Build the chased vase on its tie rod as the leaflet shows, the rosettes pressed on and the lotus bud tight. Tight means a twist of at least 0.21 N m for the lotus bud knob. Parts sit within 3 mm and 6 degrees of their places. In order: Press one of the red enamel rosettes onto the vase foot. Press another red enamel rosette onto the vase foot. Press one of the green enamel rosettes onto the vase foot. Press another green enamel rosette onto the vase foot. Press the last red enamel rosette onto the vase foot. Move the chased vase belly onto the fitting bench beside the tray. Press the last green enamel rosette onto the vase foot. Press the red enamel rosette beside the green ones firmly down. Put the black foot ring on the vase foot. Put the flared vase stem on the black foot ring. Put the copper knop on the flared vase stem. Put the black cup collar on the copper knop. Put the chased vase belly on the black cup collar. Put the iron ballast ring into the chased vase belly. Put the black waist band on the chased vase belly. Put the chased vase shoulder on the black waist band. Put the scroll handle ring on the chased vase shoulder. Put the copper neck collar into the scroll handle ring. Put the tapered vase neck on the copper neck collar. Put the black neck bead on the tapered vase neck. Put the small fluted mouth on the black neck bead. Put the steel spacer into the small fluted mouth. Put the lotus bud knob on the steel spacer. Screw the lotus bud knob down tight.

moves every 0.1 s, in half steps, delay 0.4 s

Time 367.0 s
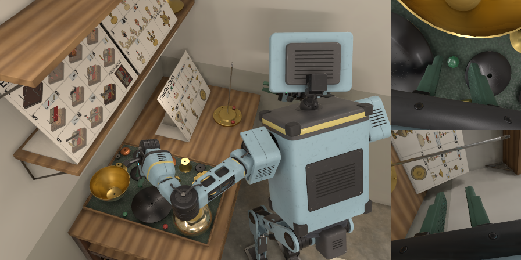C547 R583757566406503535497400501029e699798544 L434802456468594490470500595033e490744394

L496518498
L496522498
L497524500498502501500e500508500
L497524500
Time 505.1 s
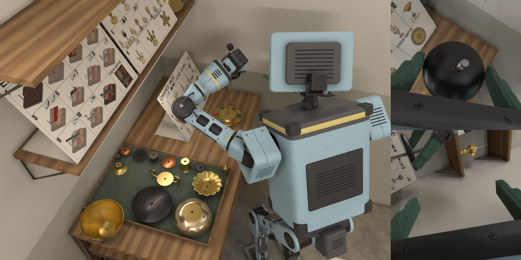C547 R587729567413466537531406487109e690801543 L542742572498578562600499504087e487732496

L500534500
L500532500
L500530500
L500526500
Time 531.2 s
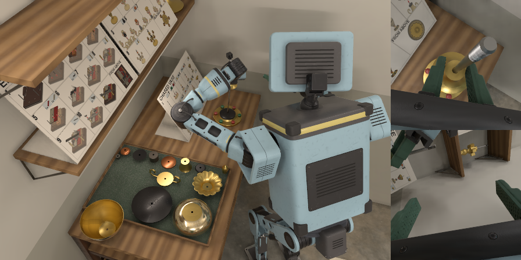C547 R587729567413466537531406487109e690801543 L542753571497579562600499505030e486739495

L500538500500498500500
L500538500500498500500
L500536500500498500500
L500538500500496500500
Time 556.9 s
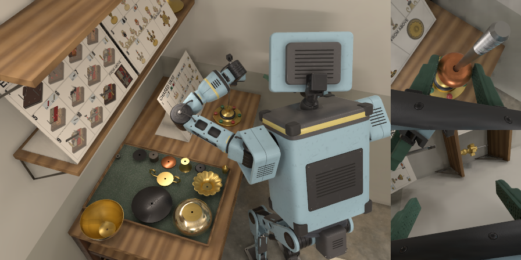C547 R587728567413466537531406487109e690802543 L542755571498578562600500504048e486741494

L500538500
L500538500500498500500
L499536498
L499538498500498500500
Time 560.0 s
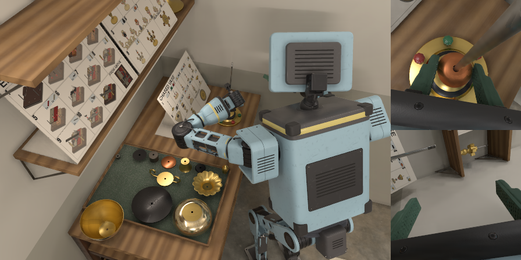C547 R587729567413466537531406487109e690802543 L542796571493578562599499512048e486763490

hold
L500500500500500500514
L500500500500500500512
hold
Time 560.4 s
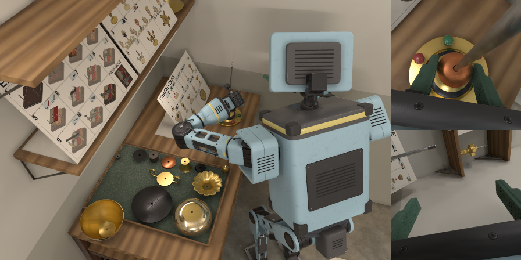C547 R587728567413466537531406487109e690802543 L542796571493578562599500512048e486763489

hold
L500498497
L501490492
L501476483
L500456473
L497444463
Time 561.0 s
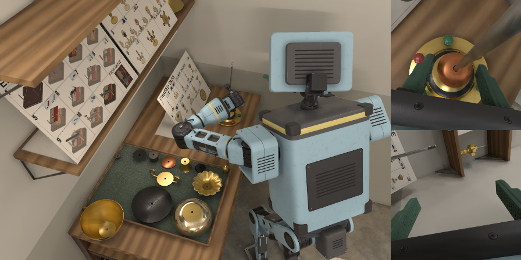C547 R587729567413466537531406487109e690802543 L542796571493578562599500512060e486763489

L489450451497498500500
L481466442494498500506e477472467
L466486437489498499500
L449502436486496499500
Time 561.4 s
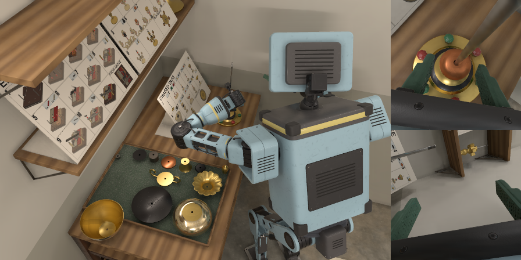C547 R587729567413466537531406487109e690802543 L542789567493578562599499512060e484759488

L433510436485496498500
L422512435485498498500
L413510435487496498500
L411510435487496498505
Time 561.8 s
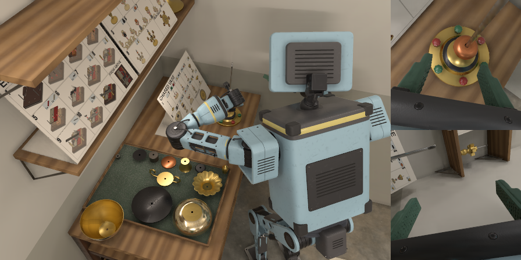C547 R587728567413466536531406487109e690802543 L537783554492581557599500514066e478755477

L413508435486496499500
L417504439489494499500
L422500441494490500500
L422496441500486500500
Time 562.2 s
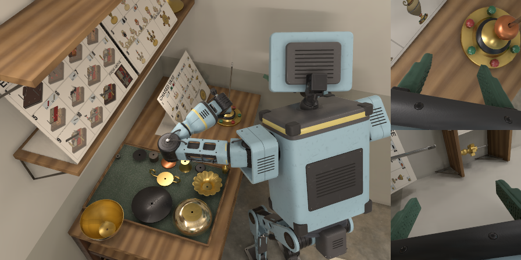C547 R587729567413466536531406487109e690801543 L519786539492587549599500517069e472750453

L422490438503484500500
L423488437504484502505
L425488438504484502500e534462409
L423490440501484502500
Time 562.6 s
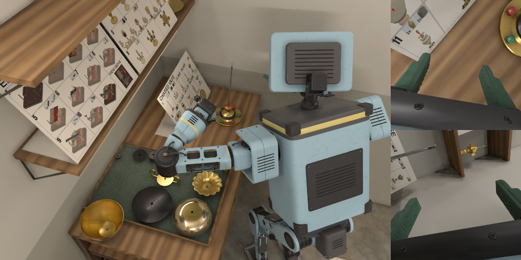C547 R587729567413466536531406487109e690801543 L502786526490590543597500522071e473741431

L421488444503484500500
L423490445503486500500
L421492450504484502500
L421496455504484505500e528490462
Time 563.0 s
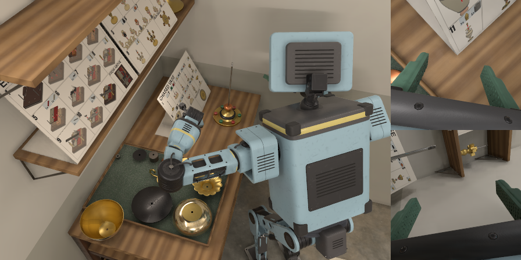C547 R587728567413466536531406487109e690801542 L487784514485589544595500533076e478734414

L417506461507482505500
L413518465509478508500
L407530464511478509500
L411540469511478506500e506506492
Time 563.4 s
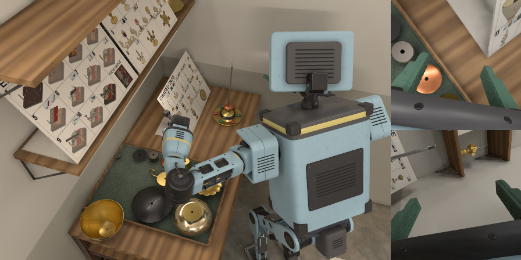C547 R587729567413466536531406487109e690801542 L468782501478587544589500545076e488728399

L417548475511478506500
L426552488509480508500
L446550505505486506500
L462548517503494503500
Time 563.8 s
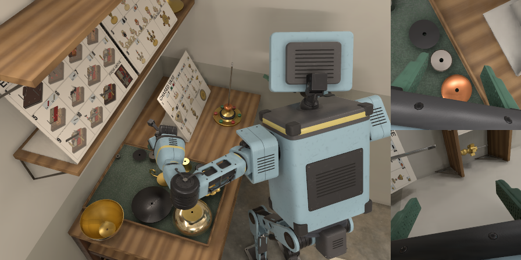C547 R587728567413466537531406487109e690802543 L448787493467583546582500558076e491728395

L477538523
L489528521
L496514511
hold
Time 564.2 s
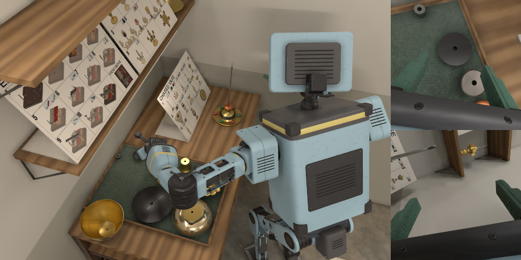C547 R587728567413466537531406487109e689802543 L434798491459579546574500568076e487731400

hold
L501500502
L500502503
L498504504
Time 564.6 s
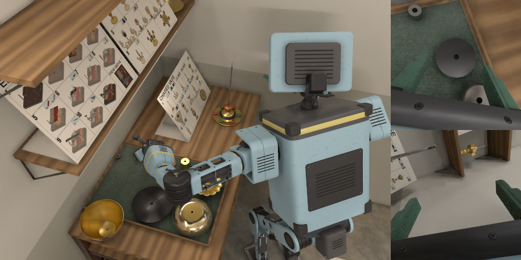C547 R587728567413466537531406487109e689802543 L432803494458578546574500568076e484732403

L495506504
L494508505
L495508507
L495508507
L495510507
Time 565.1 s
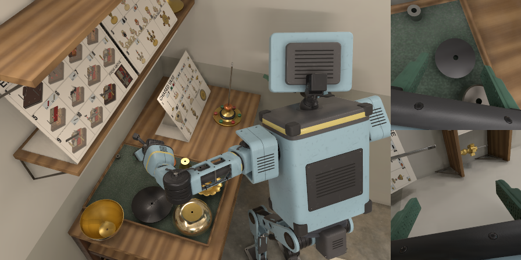C547 R587729567413466537531406487109e689802543 L432803495458578546574500568076e484733404

L497510505
L495508504
L495508504
L495510507
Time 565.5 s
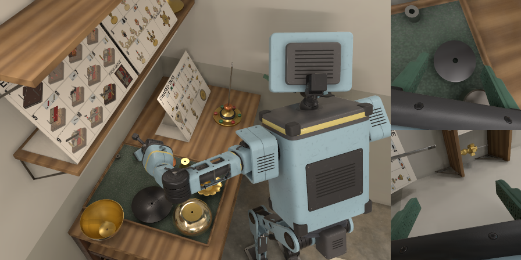C547 R587729567413466537531406487109e689802543 L430805497458578546574500568076e483733406

L495510507
L497510505
L495508504
L494508505
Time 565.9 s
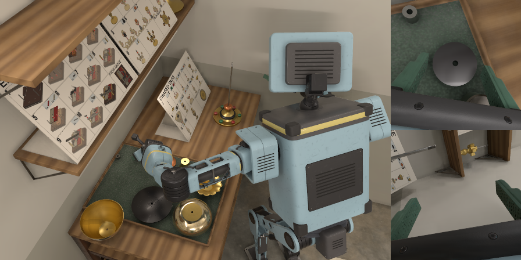C547 R587728567413466537531406487109e689802543 L429807498458578546574500568076e482734407

L494508505
L497508505
L498506504
hold
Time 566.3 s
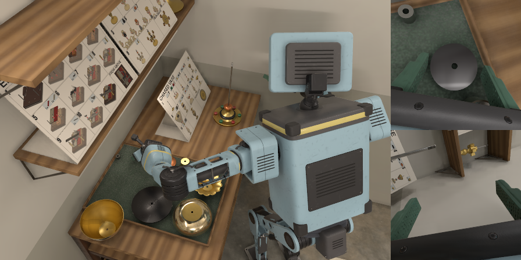C547 R587728567413466537531406487109e689802543 L429809499458578546574500568076e481735409

hold
L497500500500500500460
L497500500500500500460
L500500500501500502490
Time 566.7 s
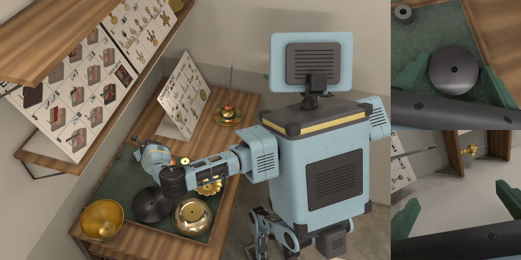C547 R587729567413466537531406487109e689802543 L428811500458578546574500568076e480736410

L501500502501500502490
L500500500500500500490
L500500500
hold
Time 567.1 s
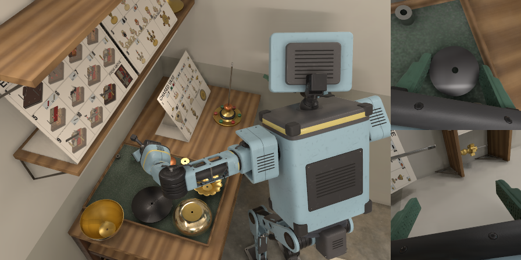C547 R587728567413466537531406487109e689802543 L427811500458578546574500568069e480736410

hold
hold
hold
L500494500
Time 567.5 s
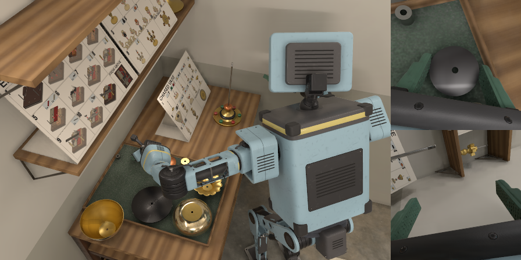C547 R587729567413466537531406487109e689802543 L428810500458578546574500568069e480736410

L500488500
L500482500
L500476500
L502470499
L503468500
L503468500e507500486
L502468499
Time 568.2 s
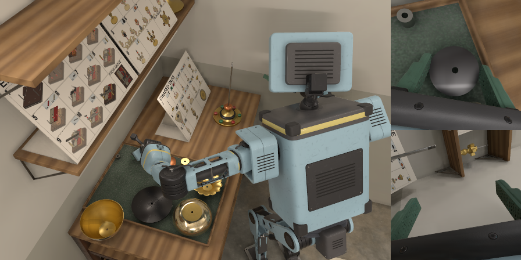C547 R587729567413466537531406487109e689802543 L427808500458578546574500568069e481735409

L503470497
L504476499
L503480500
L502488499
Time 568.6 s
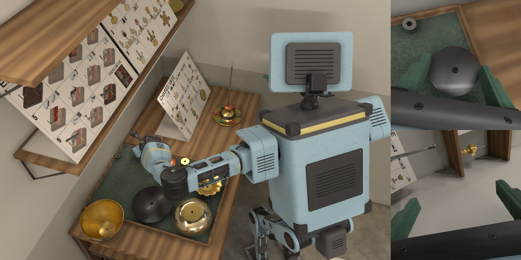C547 R587728567413466537531406487109e690801543 L428801500458578546574500568069e482734407

hold
hold
hold
L510488499500502500500
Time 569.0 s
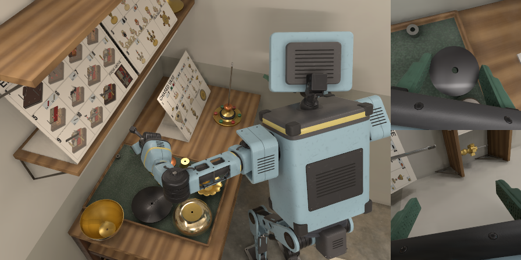C547 R587729567413466537531406487109e690802543 L429796499458578546574500568069e483734406

L523476496500504500500
L537464494500506500500
L549454492500508500500
L559442491500510500500
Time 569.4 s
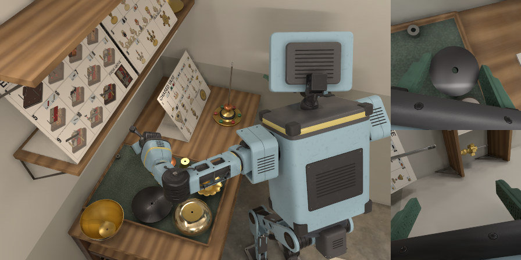C547 R587729567413466537531406487109e690802543 L429795499458578546574500567069e483733405

L564436491500510497500e525492465
L567436492500512497500
L564438494500512500500
L565442501500516500500
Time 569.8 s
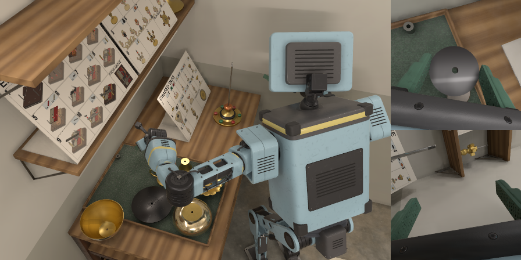C547 R587728567413466536531406487109e690802543 L439785498460578549578500563069e487730399

L566442511499520498500
L565444525500522500500e494508505
L566446538500522500500
L566448548500522500500
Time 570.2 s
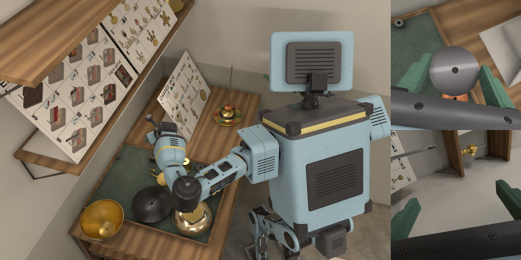C547 R587729567413466537531406487109e690801542 L454771497466578552583500555069e492729393

L569450557500522500500
L568450562502522499500
L568450565502522499500e451522583
L567450567500522500500
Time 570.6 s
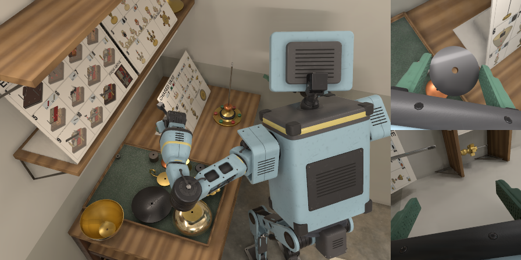C547 R587728567413466537531406487109e690801542 L468759504474578557591500541069e489730397

L564450564500522500500
L566450557500520500500
L567448553500518500500
L568446547500516500500
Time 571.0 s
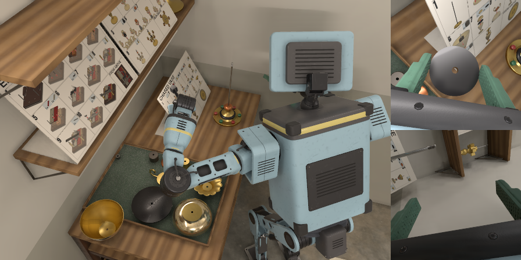C547 R587729567413466537531406487109e690801542 L481750516483578560596500527069e481732408

L569442546502512499500
L572440543502510499500
L572438543500512500500e508474615
L572440543501512502500
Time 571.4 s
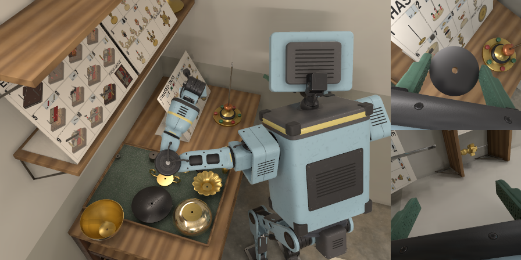C547 R587728567413466537531406487109e690801542 L497737529493579561599500512069e472737439

L571446541500510500500
L569454546500510500500e528454577
L568464550500512500500
L563476554503510500500
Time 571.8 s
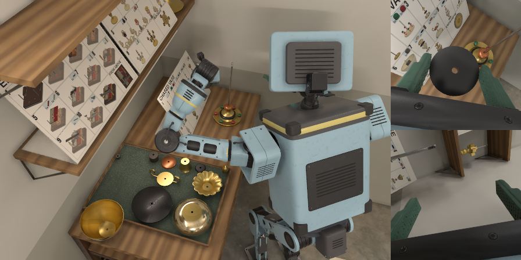C547 R587728567413466537532406487109e690801542 L513724539498578562600500503069e473733464

L560488559e534478563
L558496569500500500500
L555502574500496500500
L547506568502494499500
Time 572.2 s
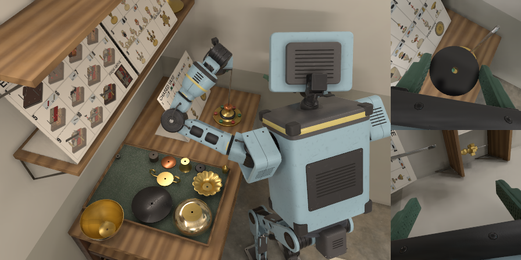C547 R587728567413466537531406487109e690802543 L528716549503578562600500495069e480724481

L536508556
L522510540500498500500
L512512526
L506508513
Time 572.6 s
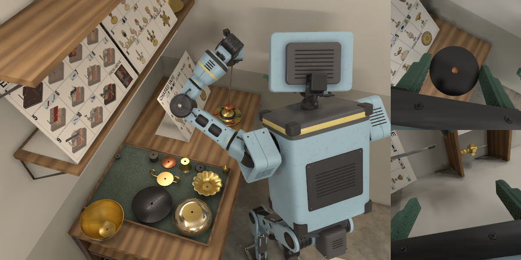C547 R587729567413466537531406487109e689802543 L539716565502579562600499498069e489721495

hold
hold
hold
L500502500
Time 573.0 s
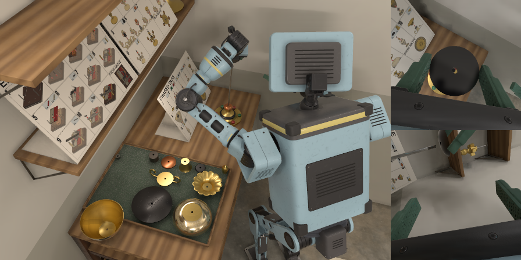C547 R587729567413466537531406487109e690802543 L543718571501579562600500498069e493721500

L499506498
L499508498
L500508500
L500506500
L500504500
L500504500
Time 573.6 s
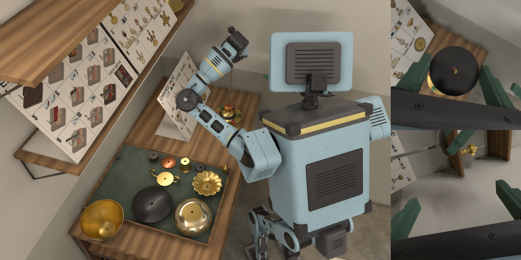C547 R587729567413466537531406487109e690802543 L543719571501579562600500498069e492722499

hold
L497502500
L499502498
L500504500
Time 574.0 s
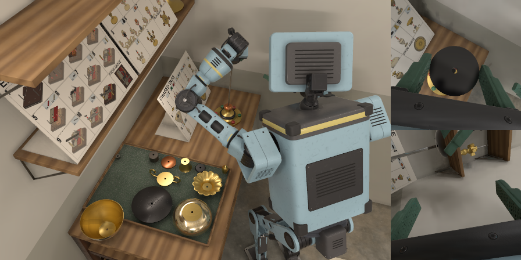C547 R587729567413466537531406487109e690802543 L543720571501579562600500498069e492722499

L500504500
hold
L500502500
L500504500
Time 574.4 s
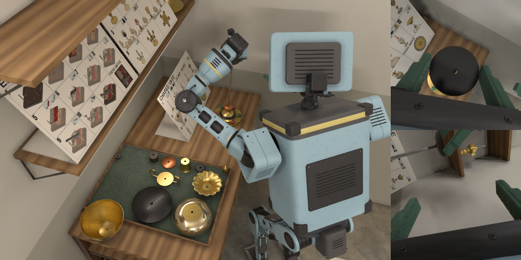C547 R587729567413466537531406487109e690802543 L543721571501579562600499498069e492723499

L502506499
L500498500
hold
hold
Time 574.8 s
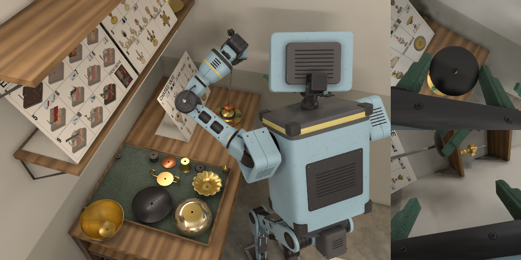C547 R587728567413466537531406487109e690802543 L543722571501578562600499498069e492723499

hold
hold
hold
hold
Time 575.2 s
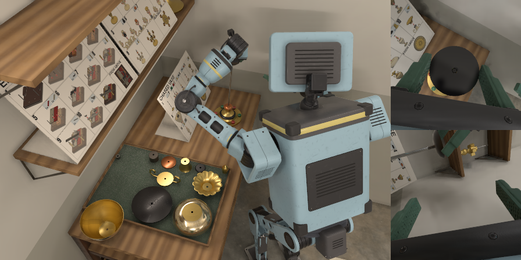C547 R587729567413466537531406487109e690802543 L543722571501579562600499498069e492723499

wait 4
L500502500
hold
L500502500
L500502500
L500504500
L500504500
L500504500
L500504500
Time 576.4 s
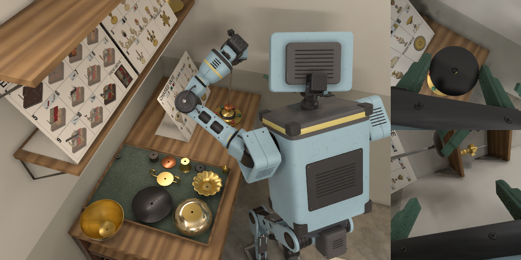C547 R587729567413466537531406487109e690802543 L543722571501579562600499498069e492724499

L500504500
L500504500
L500506500
L500508500
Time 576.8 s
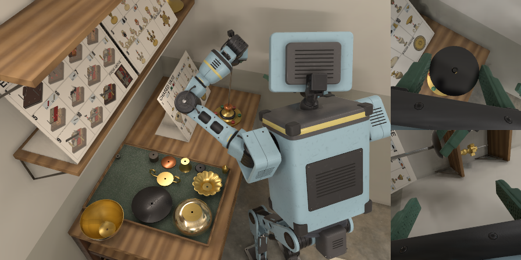C547 R587729567413466537531406487109e690802543 L543723571501579562600500498069e491724499

L500508500
L500508500
L500510500
L502510499
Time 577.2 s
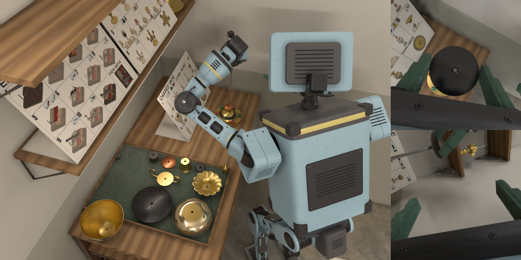C547 R587729567413466537531406487109e690802543 L543724571501579562600500498069e491725499

L502510499
L500510500
hold
hold
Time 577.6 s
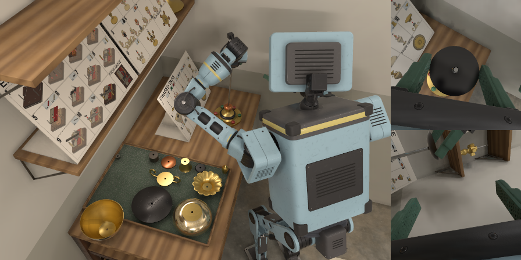C547 R587729567413466537531406487109e690802543 L543726571501579562600499498069e491726499

L500500500
hold
hold
L500506500
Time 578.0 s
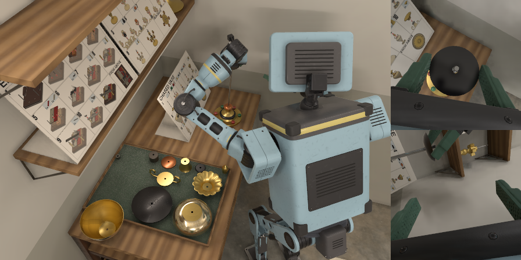C547 R587728567413466537531406487109e690802543 L543728571501579562600499498069e490727499

L500512500
L500518500
L500524500500498500500
L500532500
L500536500500498500500
L500538500
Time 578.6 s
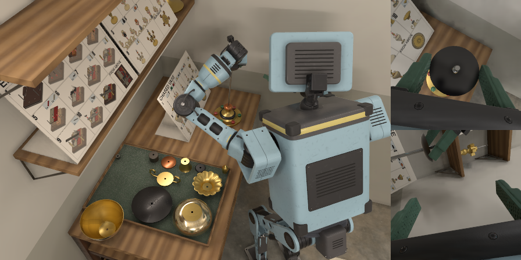C547 R587729567413466537531406487109e690802543 L543730571501579562600499498069e490728498

L500538500
L500538500500498500500
L500536500
L500536500
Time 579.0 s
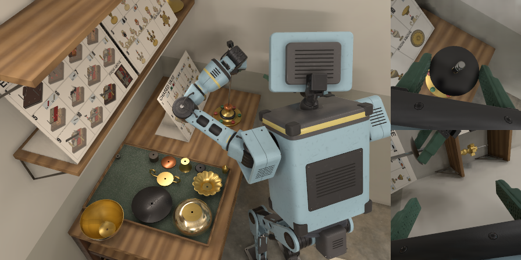C547 R587729567413466537531406487109e690802543 L543738571500579562600500500069e489733497

L500538500500498500500
L500538500
L500536500
L500536500500498500500
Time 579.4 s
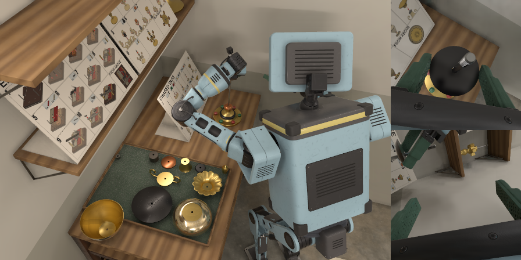C547 R587728567413466537531406487109e690802543 L543746571500579562600500501069e487738496

L500538500
L500538500
L499538498500498500500
L500536500
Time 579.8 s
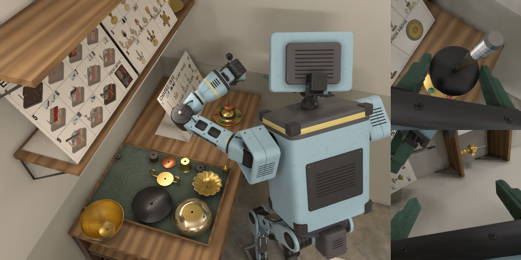C547 R587729567413466537531406487109e690802543 L543754571499579562600500502069e487742495

L500536500
L500538500500498500500
L500538500
L500536500
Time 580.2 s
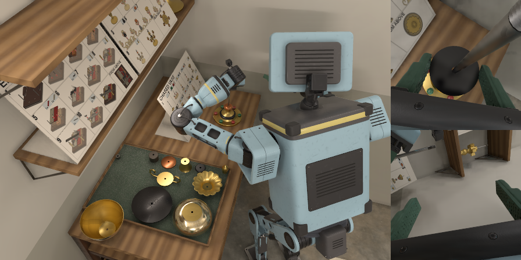C547 R587729567413466537531406487109e690802543 L543763571498578562600500503069e486747494

L500536500500498500500
L500538500
L500536500
L500536500500498500500
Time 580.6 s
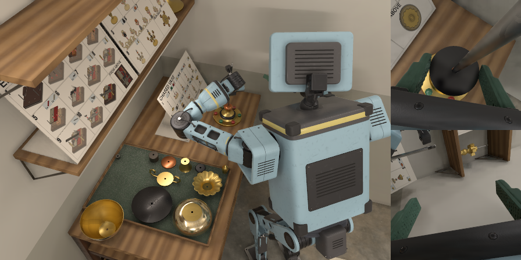C547 R587729567413466537531406487109e690802543 L543771572498578562600500504069e486751493

L500536500
L500538500
L500536500500498500500
L500532500
